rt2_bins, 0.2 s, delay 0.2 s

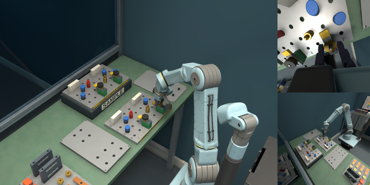R 457 -246 945, 19 -7 -98, -26 -97 2, 32. Base. Camera -135 823 2070, 42 -63 -66, -81 -58 4

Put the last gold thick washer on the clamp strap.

0 128 128 127 128 128 128 175 128 128 128
